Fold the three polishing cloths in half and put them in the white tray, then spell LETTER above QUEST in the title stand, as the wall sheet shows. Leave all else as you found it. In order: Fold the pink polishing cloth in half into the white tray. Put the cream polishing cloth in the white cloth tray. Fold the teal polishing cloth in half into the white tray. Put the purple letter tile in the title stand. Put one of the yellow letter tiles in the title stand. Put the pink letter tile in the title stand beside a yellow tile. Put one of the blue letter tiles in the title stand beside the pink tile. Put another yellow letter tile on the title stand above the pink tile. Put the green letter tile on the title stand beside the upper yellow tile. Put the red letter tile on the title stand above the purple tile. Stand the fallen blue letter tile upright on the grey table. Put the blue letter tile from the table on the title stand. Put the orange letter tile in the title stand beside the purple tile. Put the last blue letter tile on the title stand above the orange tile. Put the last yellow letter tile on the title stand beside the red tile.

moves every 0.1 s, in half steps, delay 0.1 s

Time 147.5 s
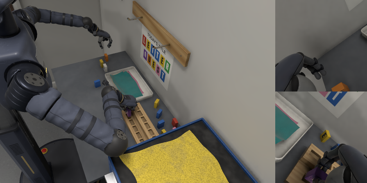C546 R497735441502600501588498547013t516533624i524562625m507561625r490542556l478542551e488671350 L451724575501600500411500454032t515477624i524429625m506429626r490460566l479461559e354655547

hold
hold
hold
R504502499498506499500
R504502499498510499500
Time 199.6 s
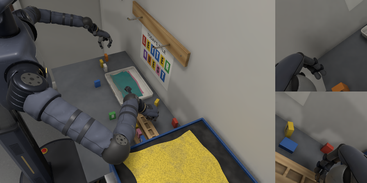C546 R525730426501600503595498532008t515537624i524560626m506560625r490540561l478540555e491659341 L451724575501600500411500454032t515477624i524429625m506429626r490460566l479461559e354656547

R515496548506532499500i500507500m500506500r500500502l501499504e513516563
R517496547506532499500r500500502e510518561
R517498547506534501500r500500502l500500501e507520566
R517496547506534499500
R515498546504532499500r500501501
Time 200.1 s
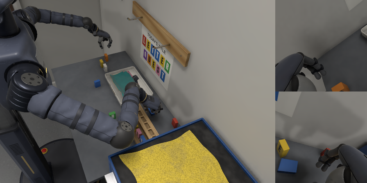C546 R530729438503600507600497503031t515524624i524570626m506569625r490540565l479539560e493663355 L451724575501600500411500454032t515477624i524429625m506429626r490460566l479461559e354656547

R517498545504532499500
R517498545506534499500
R515498546506534499500
R515496546506532501500
R515496548506532501500
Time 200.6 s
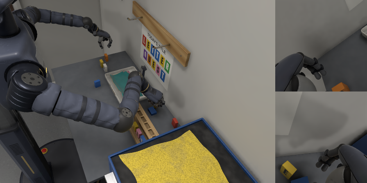C546 R534729451506599511596497471031t515524624i524570626m506569625r490540566l479539560e492667375 L451724575501600500411500454032t515477624i524429625m506429626r490460566l479461559e354655547

R517496547506532499500
R518502541504530499500
R515512536504528499500
R508524527504520499500e480496556
R503532512
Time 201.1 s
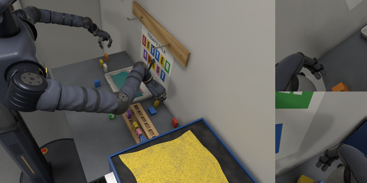C546 R539730463509599513583500444031t515524624i524570626m506569625r490541566l479539560e487668396 L451724575501600500411500454032t515477624i524429625m506429626r490460566l479461559e354655547

R500526502500502498500
R498514499
R500502500
hold
hold
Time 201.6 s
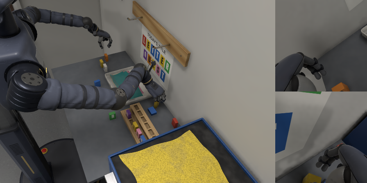C546 R539735465510599514581500441031t515524624i524570626m506569625r490541566l479539560e485668401 L451724575501600500411500454032t515477624i524429625m506429626r490460566l479461559e354655547

R500504500499494502500
R500510500495490503500
R500520500493488504500
R499526504493488506500
R499530502495490505500
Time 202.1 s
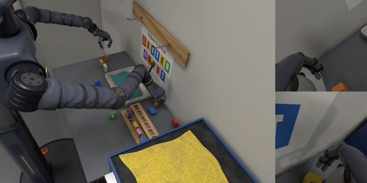C546 R539737465507599511584500446031t515524624i524570626m506569625r490541566l479539560e484669401 L451724575501600500411500454032t515477624i524429625m506429626r490460566l479461559e354655547

R498530500495492503500
R498526500
R500520500
hold
hold
